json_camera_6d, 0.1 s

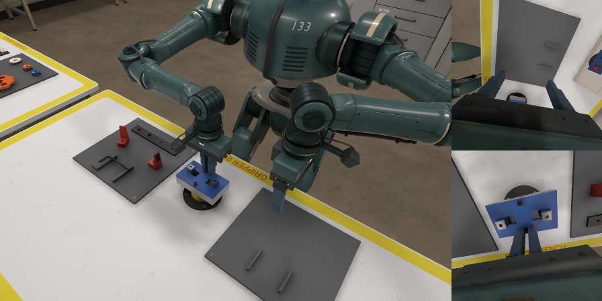R -44 49 796, -2 73 69, -81 -41 42, 9. L 127 85 613, -3 73 68, -59 54 -60, 85. Base. Camera 1459, 3 -73 -68
{"right": {"position": [-0.044, 0.049, 0.796], "rotation": [-0.587, 0.548, -0.596, -0.809, -0.414, 0.416], "gripper": 0.009}, "left": {"position": [0.127, 0.085, 0.613], "rotation": [0.806, 0.418, -0.419, -0.591, 0.535, -0.604], "gripper": 0.085}, "base": [0.000, 0.000, 0.000]}

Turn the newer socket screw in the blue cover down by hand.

{"right": {"position": [-0.045, 0.049, 0.796], "rotation": [-0.662, 0.505, -0.554, -0.749, -0.464, 0.472], "gripper": 0.007}, "left": {"position": [0.127, 0.085, 0.613], "rotation": [0.806, 0.418, -0.419, -0.591, 0.535, -0.603], "gripper": 0.085}, "base": [0.000, 0.000, 0.000]}
